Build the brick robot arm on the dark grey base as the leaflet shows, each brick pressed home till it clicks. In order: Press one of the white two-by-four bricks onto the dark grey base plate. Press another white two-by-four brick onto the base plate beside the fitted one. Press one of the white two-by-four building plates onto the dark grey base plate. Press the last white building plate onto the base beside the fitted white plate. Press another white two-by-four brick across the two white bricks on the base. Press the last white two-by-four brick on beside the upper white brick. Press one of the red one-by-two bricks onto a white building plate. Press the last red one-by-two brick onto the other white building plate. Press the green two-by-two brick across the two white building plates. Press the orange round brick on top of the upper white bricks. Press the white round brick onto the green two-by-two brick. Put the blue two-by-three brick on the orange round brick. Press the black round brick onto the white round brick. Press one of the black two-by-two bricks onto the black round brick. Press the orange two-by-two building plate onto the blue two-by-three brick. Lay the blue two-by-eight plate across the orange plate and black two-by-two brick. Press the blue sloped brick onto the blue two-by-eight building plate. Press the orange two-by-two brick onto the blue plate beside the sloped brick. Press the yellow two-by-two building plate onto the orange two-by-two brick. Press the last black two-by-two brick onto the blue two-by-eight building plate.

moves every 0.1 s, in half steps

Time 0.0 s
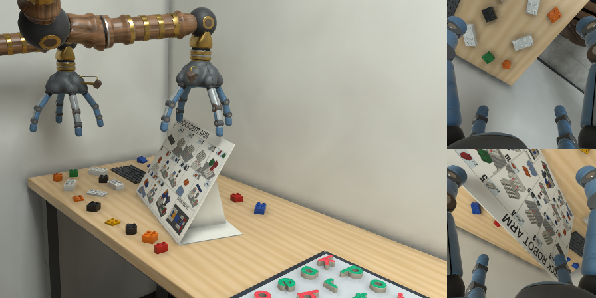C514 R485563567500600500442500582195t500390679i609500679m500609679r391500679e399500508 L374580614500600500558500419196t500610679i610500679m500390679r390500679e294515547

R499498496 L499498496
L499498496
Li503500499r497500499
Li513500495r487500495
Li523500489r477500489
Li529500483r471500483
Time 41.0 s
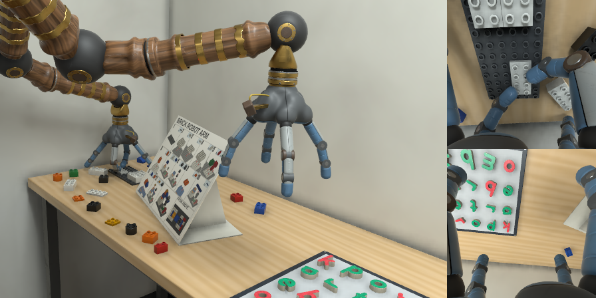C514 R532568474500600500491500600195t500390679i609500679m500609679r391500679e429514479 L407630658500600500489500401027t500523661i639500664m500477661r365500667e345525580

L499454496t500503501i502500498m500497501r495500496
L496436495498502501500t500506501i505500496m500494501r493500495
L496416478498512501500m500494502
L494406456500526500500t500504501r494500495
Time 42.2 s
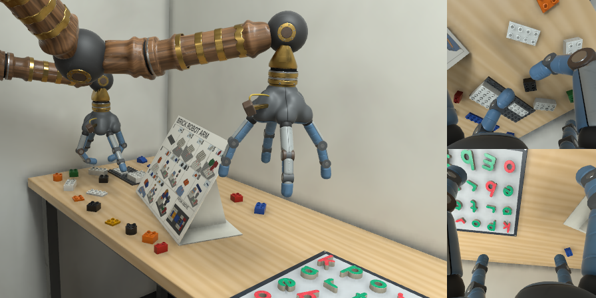C514 R532568474500600500491500600195t500390679i609500679m500609679r391500679e429514478 L402612611500600501422501438040t500530663i646500657m500471663r358500661e315517557

L489554430498532501500r495500496
L496546462498522501500r495500496
L496526485
L498506494r497500497
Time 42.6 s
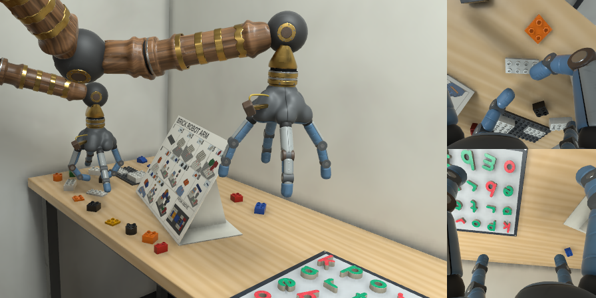C514 R532568474500600500491500600195t500390679i609500679m500609679r391500679e429514478 L400622601500600501412500453040t500530663i646500657m500471663r356500659e313517555

hold
hold
L498522499
L496544499500502500500
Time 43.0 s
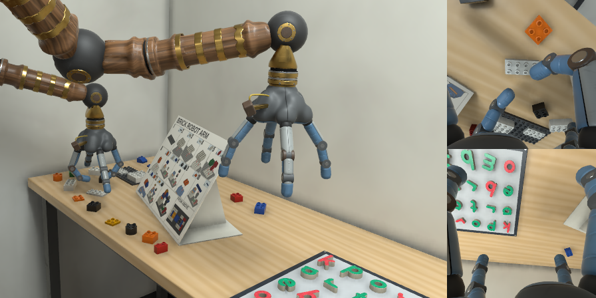C514 R532568474500600500491500600195t500390679i609500679m500609679r391500679e429514478 L400624601500600500412500452040t500530663i646500657m500471663r354500658e314518554

L499546498
L499536498
L498520499
hold
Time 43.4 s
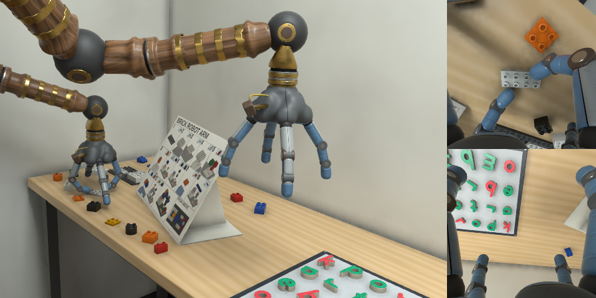C514 R532568474500600500491500600195t500390679i609500679m500609679r391500679e429514478 L400633601500600500412500453040t500530663i646500657m500471663r354500658e316520554

hold
Lt500497500m500503500
Lt500492500m500508500
Lt500488500m500512500
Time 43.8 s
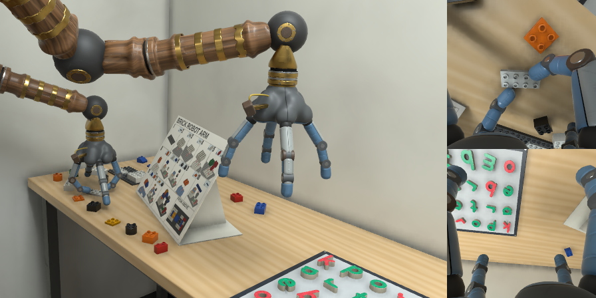C514 R532568474500600500491500600195t500390679i609500679m500609679r391500679e429514478 L400633601500600500412500453034t500526663i646500657m500473663r354500658e316520554

Lt500489500m500512500
Lt500500499i499500501m500502499r501500501
Li497500503r503500503
Li495500504r505500504
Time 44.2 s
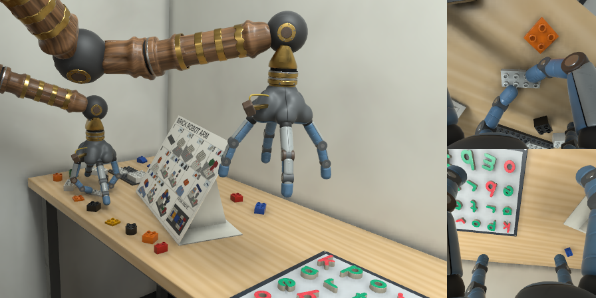C514 R532568474500600500491500600195t500390679i609500679m500609679r391500679e429514478 L400633601500600500412500453025t500523663i645500658m500478664r355500658e316520554

Li495500504
Lm500501499
Li498500501r502500501
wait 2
Lt500499500i500500501
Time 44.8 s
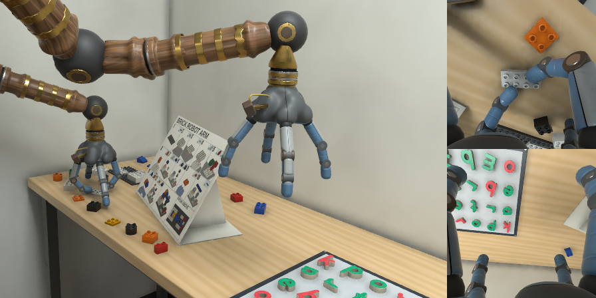C514 R532568474500600500491500600195t500390679i609500679m500609679r391500679e429514478 L400633601500600500412500453026t500523662i639500663m500478663r361500663e316520554

L499498498
L501500498
hold
Li501500499
L498498499
Li501500499
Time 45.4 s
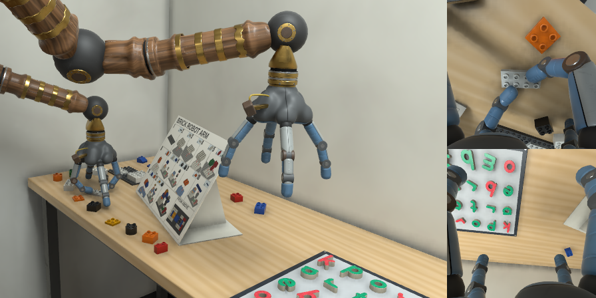C514 R532568474500600500491500600195t500390679i609500679m500609679r391500679e429514478 L400633601500600500412500453025t500523663i640500663m500478663r361500663e317521554

L497488503500492500500t500498499i498500501m500502498r501500502
L493472510500480500500i496500503m500503498r502500502
L484460523500464500500i495500503r505500504e496504487
L476454542500446500500i496500503r503500502
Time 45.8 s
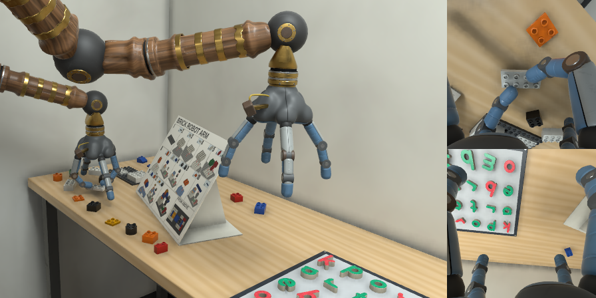C514 R532568474500600500491500600195t500390679i609500679m500609679r391500679e429514478 L399628604500600500420500440025t500523663i636500665m500478663r363500665e316521552

L476454556500436500500i497500502r503500502
L480460562500432500500r503500502
L484466563500430500500
L487470564501430502500e541534499
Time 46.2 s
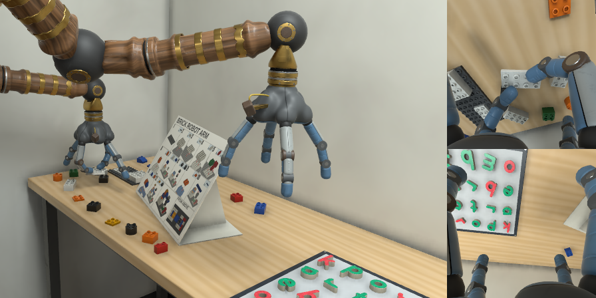C514 R532568474500600500491500600195t500390679i609500679m500609679r391500679e429514478 L395619617501600499461500408025t500523663i634500667m500478663r367500667e320528546

L493474566501430502500e548534509
L499478565502430501500e556536514
L505482563502430501500e559534517
L511484563502432501500
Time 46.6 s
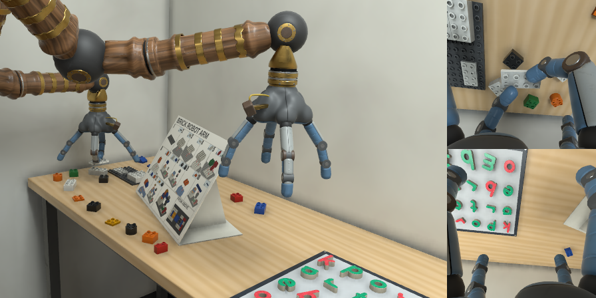C514 R532568474500600500491500600195t500390679i609500679m500609679r391500679e429514478 L394614632500600499515499401025t500523663i634500667m500478663r367500668e332535549

L515488562502432501500
L521492561502430501500
L527496559502430501500
L531500558504432501500
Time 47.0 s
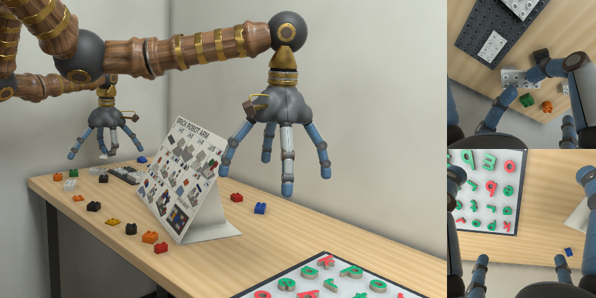C514 R532568474500600500491500600195t500390679i609500679m500609679r391500679e429514478 L399612646500600498565498424025t500523663i634500667m500478663r367500668e346540556

L534506555504432501500
L540516553504430501500
L545528550504432501500
L545542543504434501500
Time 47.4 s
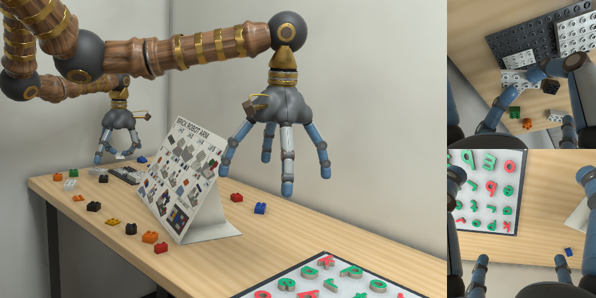C514 R532568474500600500491500600195t500390679i609500679m500609679r391500679e429514478 L407617658500600498595499468025t500523663i634500667m500478663r367500668e359540567

L536550534504446501500
L522550519504466499500
L510536506504484499500
L502514499
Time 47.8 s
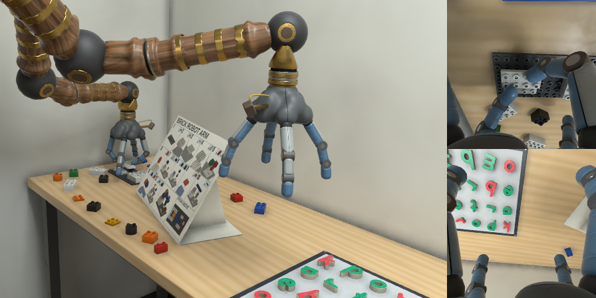C514 R532568474500600500491500600195t500390679i609500679m500609679r391500679e429515478 L413628663500600498600500498025t500523663i634500667m500478663r367500668e366539572

hold
hold
hold
L500500500t500497498i499500501m500502499
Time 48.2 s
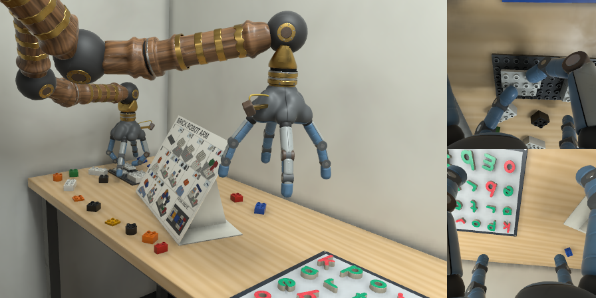C514 R532568474500600500491500600195t500390679i609500679m500609679r391500679e429514478 L413628663500600500600500497025t500523663i634500667m500478663r367500668e366539571

L501500502
L500504500
L497510497
L499510496
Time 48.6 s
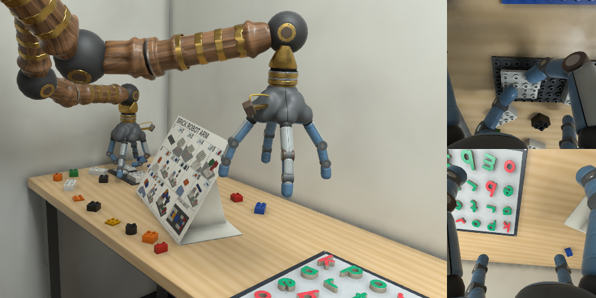C514 R532568474500600500491500600195t500390679i609500679m500609679r391500679e429514478 L413630663500600500600500497025t500522663i633500668m500477663r367500668e367539572

L499504498
L498500499
hold
L497500497
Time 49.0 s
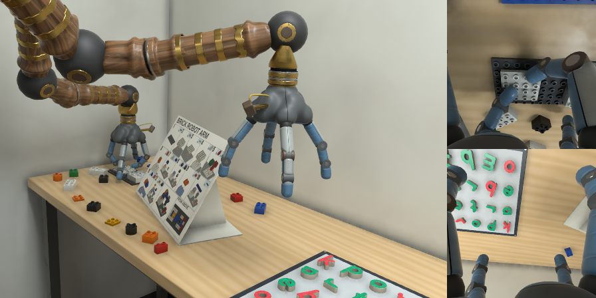C514 R532568474500600500491500600195t500390679i609500679m500609679r391500679e429514478 L413630663500600500600500497025t500522663i633500668m500477663r367500668e367539572

L499502496
L499506496
L499510498
L499510498
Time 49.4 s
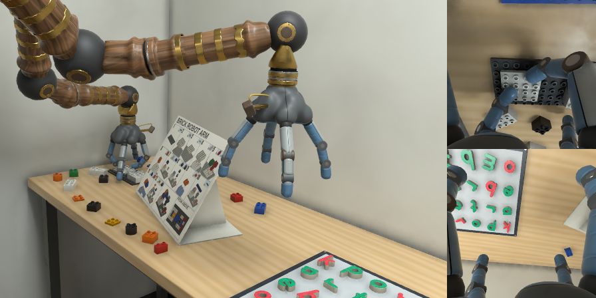C514 R532568474500600500491500600195t500390679i609500679m500609679r391500679e429514478 L413631663500600501600500497026t500522662i634500667m500477663r367500668e367539571

hold
hold
L499504498t500499500i499500501m500502500
L499500498t500501500i500501500m500501500
L499498498i499500500m500499500
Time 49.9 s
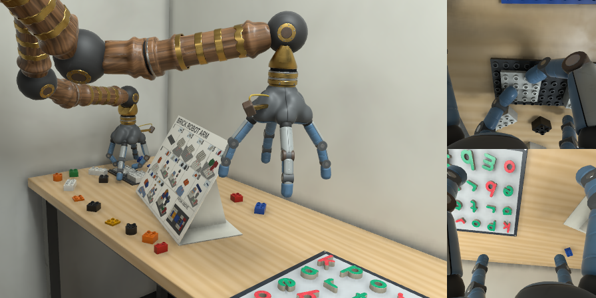C514 R532568474500600500491500600195t500390679i609500679m500609679r391500679e429514479 L413631663500600501600500497026t500522662i635500667m500477663r367500668e367539571

L499494496t500502500i499500500m500498500
L497486497t500503500m500497500
L497476497t500498501i512500491m500503501r487500490
L498462499t500496501
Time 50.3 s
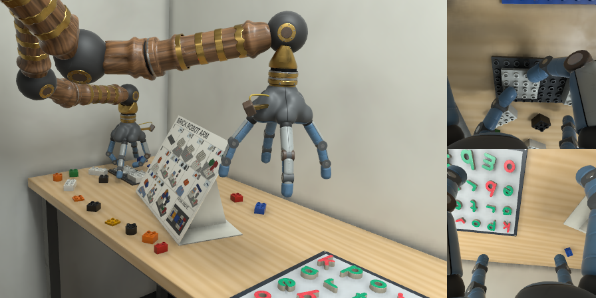C514 R532568474500600500491500600195t500390679i609500679m500609679r391500679e429514478 L413629663500600500600500497029t500524662i637500665m500475663r364500666e366539571

L498456499500502500500m500505500
L498468499500514500500t500495500m500506499
L499486498500528500500t500499499m500501499
L499498496498544501500t500499499i499500501m500502499r501500501
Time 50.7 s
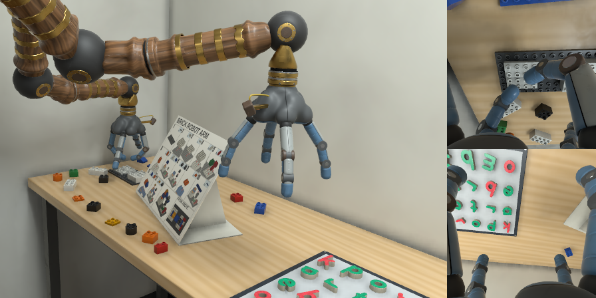C514 R532568474500600500491500600195t500390679i609500679m500609679r391500679e429514478 L413622663500600501599500486017t500518663i646500658m500481663r354500658e364538572

L499504496498556501500t500498500i500499500m500502500r500500499
L498506499500562500500t500499500i499500500m500501500r501500500
L498508499499562498500i498500501r501500501
L498508499499556498500t500498500i501500499m500502500r496500497e494488516
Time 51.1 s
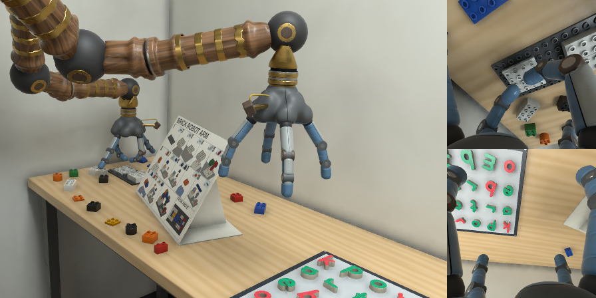C514 R532568474500600500491500600195t500390679i609500679m500609679r391500679e429514478 L413624663500600500582500443016t500518662i642500661m500482662r359500662e360535575

L499510498500548500500t500499500i503500497m500501500r496500496
L499514496500530500500i503500497r499500499
L498518499500512500500t500499500i504500496m500501500r497500497
L498518499i504500496r497500497
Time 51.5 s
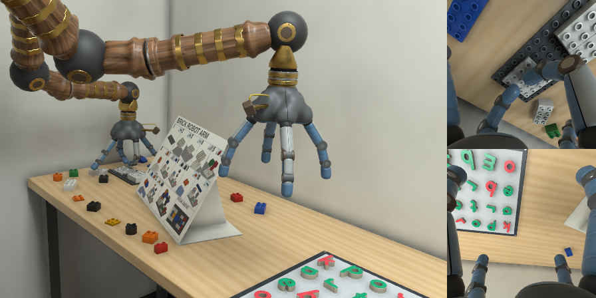C514 R532568474500600500491500600195t500390679i609500679m500609679r391500679e429515478 L413628663500600500566500425013t500516662i640500663m500483662r359500662e360534577

L498514499i504500497r498500498
L499514498i506500495r495500496
L499516496i503500497r495500496
L497522497t500501501i505500496
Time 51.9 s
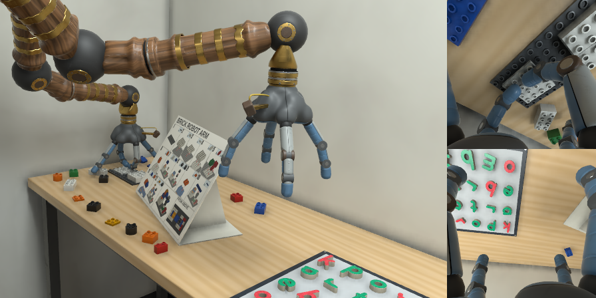C514 R532568474500600500491500600195t500390679i609500679m500609679r391500679e429514478 L413631664500600500566500425009t500514661i643500660m500486661r357500661e361534577

L499528496t500502503m500498503r497500497
L499524496500502500500t500502503i501500499m500498503r499500499
Li497500502m500497503r501500501
Li496500504r504500503
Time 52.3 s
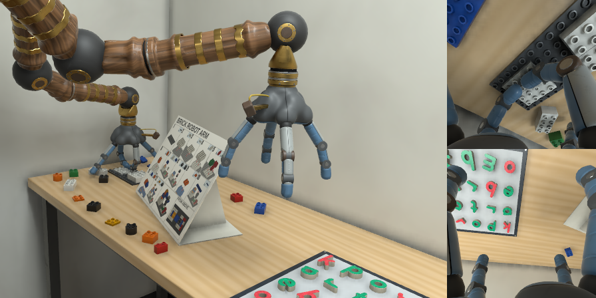C514 R532568474500600500491500600195t500390679i609500679m500609679r391500679e429514478 L413632664500600500565500424006t500513659i644500659m500487659r355500658e361534578

Lt500503504i496500503r503500503
L498516494t500502504m500498503
L498504494500498500500t500499501i496500503m500504499r504500503
L498490494t500494498i493500505m500511494r505500504
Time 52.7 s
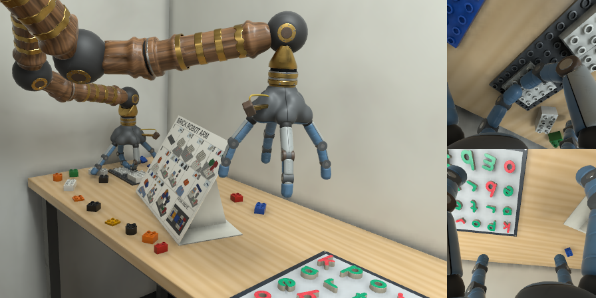C514 R532568474500600500491500600195t500390679i609500679m500609679r391500679e429514479 L413632664500600500565500424004t500512658i639500663m500488658r359500662e361534577

L499478496t500492495i492500506m500514490r508500506
L496470495500502500500t500495496m500509493r507500505
L487470483500514500500t500502500i501500500m500500499r502500501
L477472469500528500500t500513504i509500494m500487504r493500494e475506476
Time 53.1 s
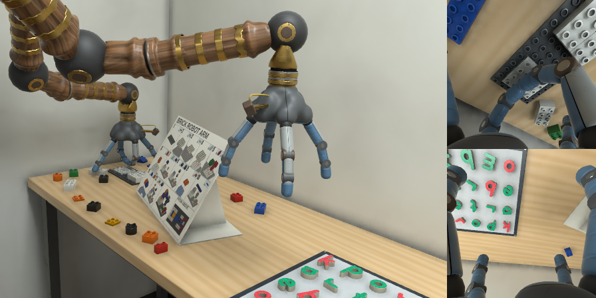C514 R532568474500600500491500600195t500390679i609500679m500609679r391500679e429515479 L413627662500600500562500421000t500509657i633500668m500494655r367500668e358534575

L461474451500540500500t500519505i512500490m500478507r488500490e468516453
L451476437500548500500t500517505i509500492m500479507r489500492e457516441
L447480430498552501500t500509502i506500495e452512439
L443484429498552501500e454512438
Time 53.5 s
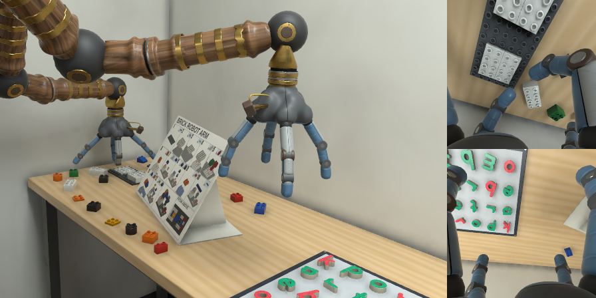C514 R532568474500600500491500600195t500390679i609500679m500609679r391500679e429514478 L403622650500600501531501405038t500529663i645500658m500472662r354500658e348538561

L445486428498550501500e450504439
L444488426496550501500
L439490423496552501500
L436490418497556503500
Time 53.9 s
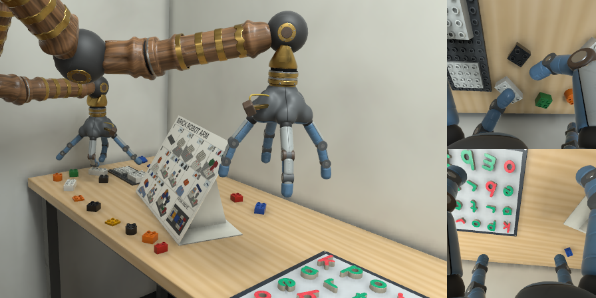C514 R532568474500600500491500600195t500390679i609500679m500609679r391500679e429514478 L391619634500600502491502400040t500530663i646500657m500470663r354500657e334537546

L433492415496560501500
L435496416496560501500
L441498423496556501500e421442470
L458502445496544499500e442450485
